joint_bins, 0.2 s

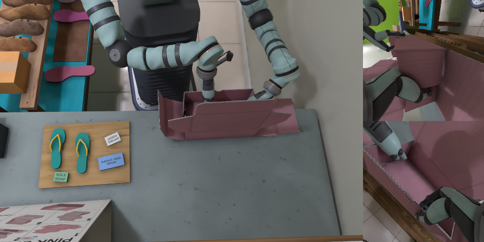R joints 66 1 -51 82 75 -133 125, 456 106 60, -23 3 -97, 97 -12 -23, 3, tips 13 29 105, 18 45 105, 4 45 104. L joints 27 30 3 91 93 -84 -80, 567 257 33, 71 -6 -71, 9 100 0, 0, tips 15 -34 104, 17 -43 105, 5 -44 105. Torso joints 262. Base. Camera 857 -96 981, -33 10 -94, 19 98 4

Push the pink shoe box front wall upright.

128 128 128 128 128 128 128 69 128 120 128 128 139 128 128 136 129 128 128 128 128 128 128 128 0 128 128 128 128 128 128 129 129 127 128 128 128 128
